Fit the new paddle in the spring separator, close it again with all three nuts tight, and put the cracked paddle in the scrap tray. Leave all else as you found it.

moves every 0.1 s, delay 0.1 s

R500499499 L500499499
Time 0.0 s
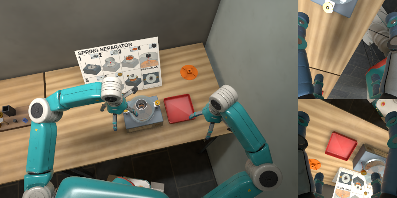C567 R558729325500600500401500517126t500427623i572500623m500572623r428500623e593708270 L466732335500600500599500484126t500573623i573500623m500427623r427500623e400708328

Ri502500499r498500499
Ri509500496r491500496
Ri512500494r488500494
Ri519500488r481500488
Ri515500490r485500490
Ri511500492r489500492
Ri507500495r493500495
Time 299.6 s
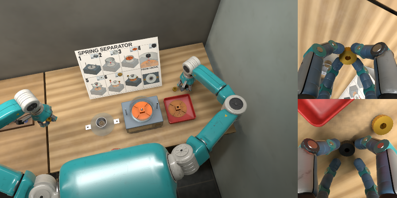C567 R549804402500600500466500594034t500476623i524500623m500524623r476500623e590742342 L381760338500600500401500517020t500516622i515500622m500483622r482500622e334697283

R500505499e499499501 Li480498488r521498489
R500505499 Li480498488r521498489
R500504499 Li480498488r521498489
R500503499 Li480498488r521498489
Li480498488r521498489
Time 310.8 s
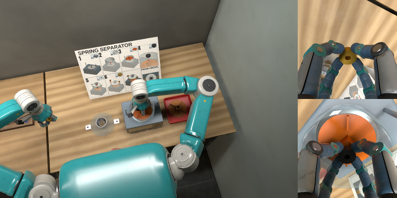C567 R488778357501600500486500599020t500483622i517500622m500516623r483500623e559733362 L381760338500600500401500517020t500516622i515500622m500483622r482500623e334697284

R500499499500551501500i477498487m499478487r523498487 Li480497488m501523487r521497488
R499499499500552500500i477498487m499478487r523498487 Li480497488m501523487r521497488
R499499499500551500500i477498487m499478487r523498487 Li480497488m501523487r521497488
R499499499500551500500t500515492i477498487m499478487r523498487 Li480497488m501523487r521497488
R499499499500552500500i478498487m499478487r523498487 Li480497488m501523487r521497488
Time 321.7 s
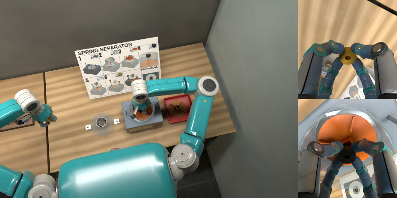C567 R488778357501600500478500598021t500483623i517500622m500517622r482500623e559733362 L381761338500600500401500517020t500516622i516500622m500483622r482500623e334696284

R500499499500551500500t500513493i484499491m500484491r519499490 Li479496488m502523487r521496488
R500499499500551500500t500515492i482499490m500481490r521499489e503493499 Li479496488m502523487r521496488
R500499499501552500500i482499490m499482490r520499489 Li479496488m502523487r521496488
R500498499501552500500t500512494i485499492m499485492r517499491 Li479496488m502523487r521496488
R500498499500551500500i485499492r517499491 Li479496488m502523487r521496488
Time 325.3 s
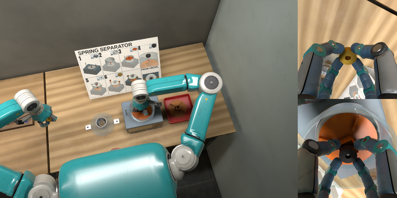C567 R488778357500600501412500452033t500477623i523500623m500523622r477500623e560721360 L381760338500600500401500517020t500516622i515500622m500483622r482500622e334696284

Ri501500500m500502501 Li479496487m503523486r521496488
Rt500499500i501500500 Li479496487m503523486r521496488
R500499499500499500500 Li479496487m503523486r521496488
R500499499500491500500 Li479496487m503523486r521496488
R500499499500479500500i501500500 Li479496487m503523486r521496488
R500499499500465500500 Li479496487m503523486r521496488
R500499498500454500500 Li479496487m503523486r521496488
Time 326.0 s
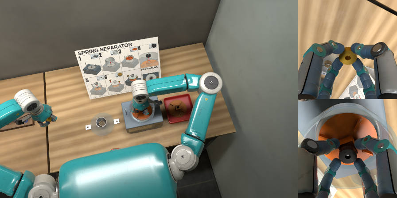C567 R488778357500600501425500434035t500476623i524500623m500524623r476500623e560722360 L381760338500600500401500517020t500516622i515500622m500483622r482500622e334696284

R500499499500448500500 Li479496487m503523486r521496489
R501499499500446500500e500503500 Li479496487m503523486r521496489
R501498499500446500500 Li479496487m503523486r521496489
R500498499500446500500 Li479496487m503523486r521496488
R500498499500447500500 Li479496487m503523486r521496488
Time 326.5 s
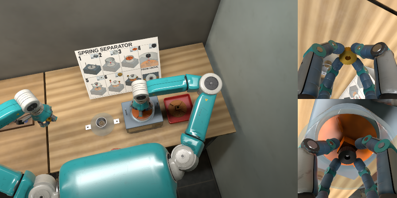C567 R488778357500600500511500401035t500476623i524500623m500524623r476500623e560725360 L381760338500600500401500517020t500516622i515500622m500483622r482500622e334696283

R500499499500446500500 Li479496487m503523486r521496488
R500499499500446500500 Li479496487m503523486r521496488
R500499500500447501500 Li479496487m503523486r521496488
R501499500500447501500e500503500 Li479496487m503523486r521496488
R501499499500447500500 Li479496487m503523486r521496488e500501501
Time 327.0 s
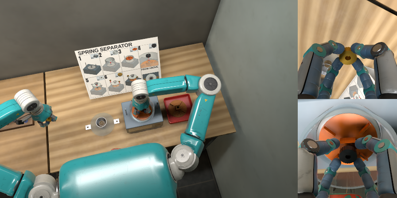C567 R487778357499600499589500455035t500476623i524500623m500524623r476500623e560728361 L381760338500600500401500517020t500516622i515500622m500483622r482500622e334696283

R500498499501447500500 Li479496487m503523486r521496488
R500499500500446500500 Li479496487m503523486r521496488
R500498500500446500500 Li479496487m503523486r521496488
R500499499500446500500e499501501 Li479496488m503523486r521496489
R499499499500447500500 Li479496488m503523486r521496489
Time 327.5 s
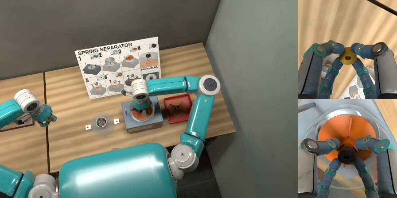C567 R488778357500600499586500551035t500476623i524500623m500524623r476500623e560730361 L381760338500600500401500517020t500516622i515500622m500483622r482500622e334697283

R499498499500447500500 Li479496487m503523486r521496488
R500498499500446500500 Li479496487m503523486r521496488
R501499499500447500500 Li479496487m503523486r521496488
R501499499500447500500 Li479496488m503523486r521496489
R500499499500447500500 Li479496488m503523486r521496489
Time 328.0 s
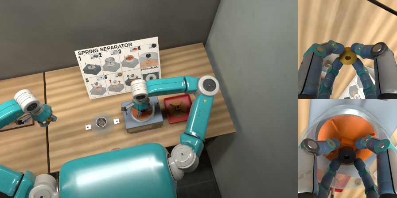C567 R488778357501600500505500600035t500476623i524500623m500524623r476500623e559733362 L381760338500600500401500517020t500516622i515500622m500483622r482500622e334697283

R500499499500446500500e501501500 Li479496488m502523486r521496489
R500499500500446500500 Li479496487m502523486r521496488
R501499499500446500500 Li479496487m502523486r521496488
R500499499500447500500 Li479496488m502523487r521496489
R500499499500455500500 Li480496488m502523487r521496489
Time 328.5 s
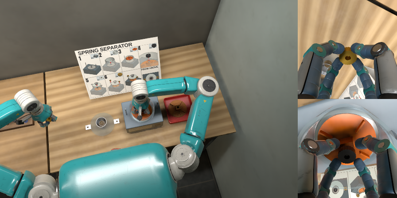C567 R488778357501600500425500566035t500476623i524500623m500524623r476500623e559734362 L381760338500600500401500517020t500516622i515500622m500483622r482500622e334696284

R500499499500465500500 Li479496488m502523486r521496489
R500499499500480500500 Li479496488m502523486r521496489
Li479496488m502523486r521496489
R500498500500499500500 Li480496488m502523486r521496488
Li480496488m502523486r521496488
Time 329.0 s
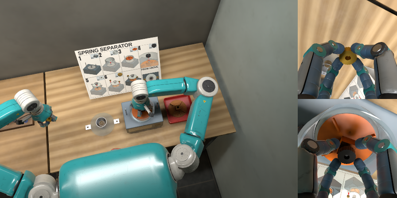C567 R488778357500600500402500519035t500476623i524500623m500524623r476500623e559736362 L381760338500600500401500517020t500516622i515500622m500483622r482500622e334696284

R501499499t500503500i498500500m500497500r502500500 Li479496488m502523487r521496489
R501499499t500505500i490500500m500495500r505500500 Li479496488m502523487r521496489
Rt500505500m500494500 Li479496488m502523486r521496489
Rt500505500i495500500m500494500r505500500 Li480496488m502523486r521496489
Rt500505500i499500500m500495500r505500500 Li480496488m502523486r521496489
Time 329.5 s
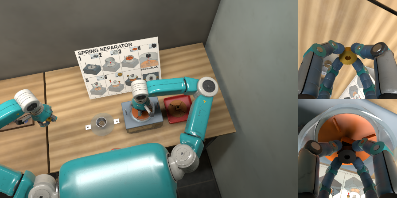C567 R488778357500600500402500519026t500480623i518500624m500519623r480500623e559736362 L381760338500600500401500517020t500516622i515500622m500483622r482500622e334696284

Rt500502499i496500498m500497498r502500499 Li480496488m502523487r521496489
Rt500507496i487500494m500489494r510500495 Li479496488m502523487r521496489
Rt500511493i481500490m500483490r516500491 Li479496488m502523486r521496488
Rt500512494i481500490m500483491 Li480496488m502523486r521496488
Li480496488m502523486r521496489
Li480496488m502523487r521496489
Ri482500491 Li480496488m502523487r521496489
Li480496488m502523486r521496489
Li480496488m502523486r521496489
R500498500501506500500 Li480496488m502523486r521496489
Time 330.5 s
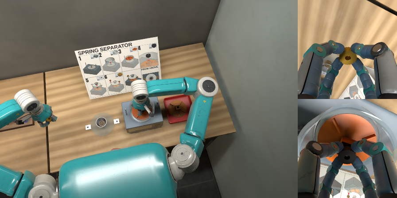C567 R488778357500600500402500520021t500483622i517500623m500517622r483500622e559736362 L381760338500600500401500517020t500516622i515500622m500483622r482500622e334696284

R500498500501514500500 Li480496488m502523487r521496489
R500498500500524500500t500512494i481500490m501483491r516500492 Li480496488m502523487r521496489
R500498500500533500500t500513493i478500488m501481490r518500490 Li480496488m502523486r521496488
R500498500500542500500t500515492i476500486m501479488r521500488 Li480496488m502523486r521496489
R500497499500547500500t500516491m501478487 Li480496488m502523486r521496489
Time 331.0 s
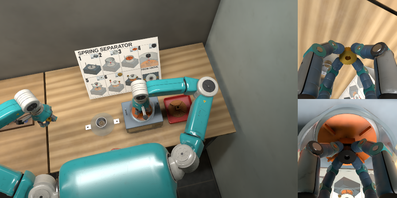C567 R488778357501600500423501564020t500483622i517500623m500516622r483500622e559735362 L381760338500600500401500517020t500516622i515500622m500483622r482500622e334696284

R500497499500550500500i476500486r522500488 Li480496488m502523487r521496489
R500498500500551500500t500512494i481500490m501483491r517500491e502492499 Li480496488m502523487r521496489
R500498499501551500500t500511495i482500491m501485493r515500493 Li480496488m502523486r521496488
R500498499501552500500t500512494i481500490m501484492r516500492 Li480496488m502523486r521496488
R500498499500552500500i482500491m501484492 Li480496488m502523487r521496489
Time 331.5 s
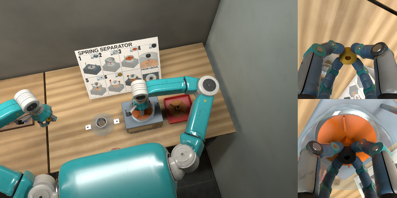C567 R488778357501600500507500600021t500483622i517500623m500517623r482500622e559732361 L381760338500600500401500517020t500516622i515500622m500483622r482500622e334696284

R500498499500551500500t500511495m501484492r516500492 Li480496488m502523487r521496489
R500498499500551500500m501484492 Li480496488m502523486r521496489
R500498499500552500500 Li480496488m502523486r521496489
R500498499500551500500 Li480496488m502523487r521496489
R500498499500551500500e502493499 Li480496488m502523487r521496489e501500500
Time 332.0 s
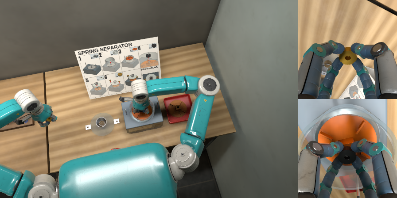C567 R488778357500600499585500552021t500483623i517500623m500517623r482500622e559731361 L381760338500600500401500517020t500516622i515500622m500483622r482500622e334696284

R500498499500552500500 Li480496488m502523486r521496489
R500498499501551500500 Li480496488m502523486r521496489
R500498499501551500500 Li480496488m502523487r521496489
R500498499500551500500 Li480496488m502523487r521496489
R499498499500552500500 Li480496488m502523486r521496489
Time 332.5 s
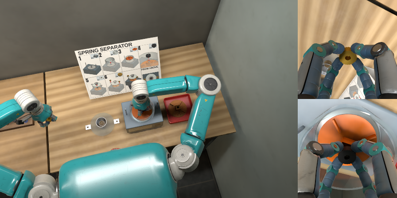C567 R488778357500600500592500461021t500483623i517500623m500517623r483500622e560728361 L381760338500600500401500517020t500516622i515500622m500483622r482500622e334696284

R499498499500551500500e500492499 Li480496488m502523486r521496489
R499498499500551500500t500512493i480500489m501481490r518500490 Li480496488m502523486r521496489
R500498499500552500500t500514492i477500487m501479488r520500489 Li480496488m502523487r521496489
R500498500500552500500t500516491i475500485m501477486r522500487 Li480496488m502523487r521496489
R500498500500552500500t500514493i477500487m501479488r520500489 Li480496488m502523486r521496489
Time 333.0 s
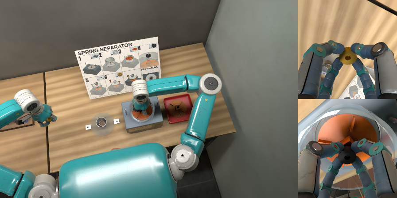C567 R488779357500600500521500402020t500483622i517500623m500517623r483500622e560725360 L381760338500600500401500517020t500516622i515500622m500483622r482500622e334696283

R499498500501551500500t500511495i481500490m501483491r516500492 Li480496488m502523486r521496489
R499498500501552500500t500513493i479500488m501481489r519500490 Li480496488m502523486r521496489
R500498500500551500500t500515492i476500486m501478488r521500488 Li480496488m502523487r521496489
R500498500500550500500i475500485m501477487e502491498 Li480496488m502523487r521496489
R500498500500544500500m502478487 Li480496488m502523486r521496489
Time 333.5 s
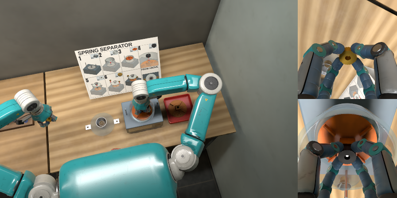C567 R488779357500600500433500426020t500483622i517500623m500517623r483500622e560722360 L381760338500600500401500517020t500516622i515500622m500483622r482500622e334696283

R500498500500534500500m502478487 Li480496488m502523486r521496489
R500498500500521500500i477500487m502480489r520500489 Li480496488m502523486r521496489
Ri476500486m502479488 Li480496488m502523487r521496489
Ri475500485m502478487r522500487 Li480496488m502523487r521496489
Rm502478487 Li480496488m502523486r521496489
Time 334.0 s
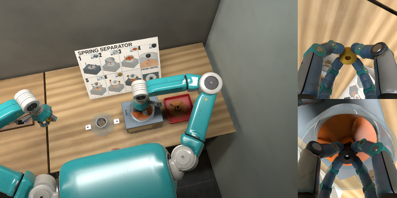C567 R488778357500600500412500452021t500482623i517500623m500517623r482500623e560721359 L381760338500600500401500517020t500516622i515500622m500483622r482500622e334697283

Rt500513493i479500488m502481490r519500490 Li480496488m502523486r521496489
Rt500506498i490500496m501492497r508500497 Li480496488m502523486r521496489
Rt500499500i501500500m500501500r499500500 Li480496488m502523487r521496489
Rt500498500i502500500m500502500r498500500 Li480496488m502523487r521496489
Rt500497500i503500500m500503500r497500500 Li480496488m502523486r521496489
Rt500496500i503500500m500503500r496500500 Li480496488m502523486r521496489
Rm500503500r497500500 Li480496488m502523486r521496489
Ri503500500m500503500 Li480496488m502523487r521496489
Ri503500500r498500500 Li480496488m502523487r521496489
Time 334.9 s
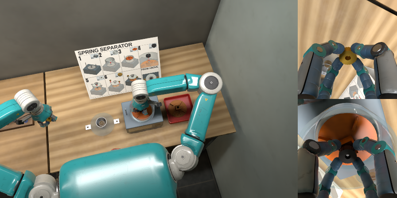C567 R488778357500600500412500452031t500477623i521500624m500521623r478500623e560721359 L381760338500600500401500517020t500516622i515500622m500483622r482500622e334697283

Rt500499500m500502500 Li480496488m502523486r521496489
Li480496488m502523486r521496489
Li480496488m502523486r521496489
Rm500501500r499500500 Li480496488m502523486r521496488
R500499499501491500500 Li480496488m502523486r521496488
R500499499501479500500 Li480496488m502523486r521496488
R500499499500464500500 Li480496488m502523487r521496489
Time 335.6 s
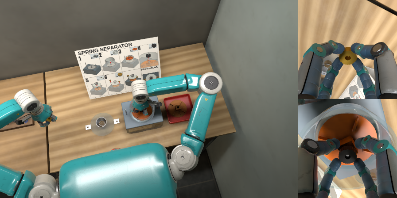C567 R488778357500600501415500448034t500476623i524500624m500524623r476500623e560721359 L381760338500600500401500517020t500516622i515500622m500483622r482500622e334697283

R500499499499453500500 Li480496488m502523487r521496489
R500499499500449500500 Li480496488m502523486r521496489
R500498499500447500500 Li480496488m502523486r521496489
R500498499500446500500 Li480496488m502523486r521496488
R500499499500447500500e499504501 Li480496488m502523486r521496488
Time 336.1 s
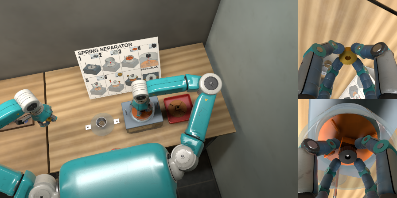C567 R488778357500600500492500400034t500476623i524500624m500524623r476500623e560725360 L381760338500600500401500517020t500516622i515500622m500483622r482500622e334697283

R500499499500447500500 Li480496488m502523486r521496488
R500499499500446500500 Li480496489m502523487r521496489
R500500499500447500500 Li480496488m502523487r521496489
R500499499500447501500 Li480496488m502523486r521496489
R500499499500446501500 Li480496488m502523486r521496489
